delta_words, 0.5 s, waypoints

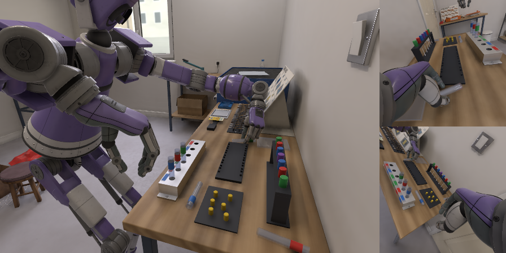R -110 206 332, 0 100 0, 98 0 19, 19, tips 15 30 125, 21 64 125, 4 64 125, -12 64 122. L 222 375 785, -35 94 -1, -3 0 100, 13, tips 15 -26 125, 16 -65 125, 6 -44 74, -10 -41 65. Base. Camera 1190, -1 37 93, 100 2 0

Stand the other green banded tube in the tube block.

R right 0 open 1t500500500i500500500m500499500r500500500 L left 1 down 1 tipright 2 close 12t500490500i500508501m500500500r500500499 B500500500
